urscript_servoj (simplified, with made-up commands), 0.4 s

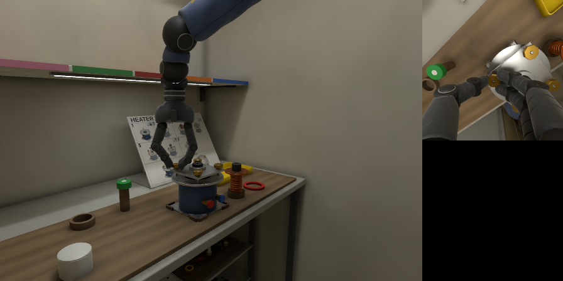R joints 118 12 -146 81 -43 33 -68, 923 -152 157, 0 0 -100, -68 -73 0, 14, tips 0 -19 176, 15 17 177, -15 16 177. Torso joints 723. Base. Camera 369 310 344, 66 -73 -17, -74 -67 1
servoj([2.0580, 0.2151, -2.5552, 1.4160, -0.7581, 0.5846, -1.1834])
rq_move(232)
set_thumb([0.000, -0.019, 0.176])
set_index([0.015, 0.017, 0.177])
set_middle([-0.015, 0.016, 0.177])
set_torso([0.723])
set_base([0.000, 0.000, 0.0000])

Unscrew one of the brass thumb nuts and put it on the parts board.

servoj([2.0618, 0.2155, -2.5599, 1.4232, -0.7511, 0.5863, -1.9664])
rq_move(254)
set_thumb([0.000, -0.009, 0.172])
set_index([0.015, 0.009, 0.175])
set_middle([-0.015, 0.010, 0.175])
set_base([0.000, 0.000, -0.0001])
